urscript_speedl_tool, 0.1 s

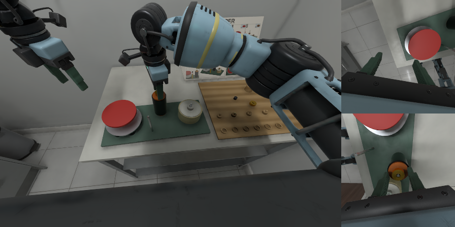R -47 304 322, 0 100 0, -34 0 94, 45. L -303 229 283, 0 100 0, 92 0 -40, 76. Base. Head -5 54. Camera 452, 0 81 58, 100 0 0

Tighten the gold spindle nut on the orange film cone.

speedl(in_tool([0.000, 0.000, 0.000, 0.00, 0.00, -1.16]), a=5) # right
rq_move(150) # right
speedl(in_tool([0.000, 0.000, 0.000, 0.00, 0.00, 0.00]), a=5) # left
rq_move(78) # left
set_base([0.000, 0.000, 0.00])
set_head([0.00, 0.00])
